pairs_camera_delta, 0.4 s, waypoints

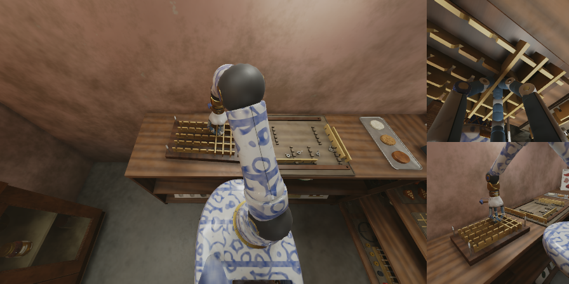R 24 -55 815, 0 61 79, 100 3 -2, 6, tips 0 -16 147, 6 5 146, -8 5 146. Base. Head 0 57. Camera 728, 0 -54 -84

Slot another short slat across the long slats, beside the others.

position x=+5 y=-13 z=-23 grip=+16 thumb thumb_x=+0 thumb_y=-6 thumb_z=-1 index index_x=+8 index_y=+4 index_z=+0 middle middle_x=-7 middle_y=+4 middle_z=+0 | base forward=+0 left=+0 turn_left=+0.0 | head pan=+0.1 tilt=+0.0
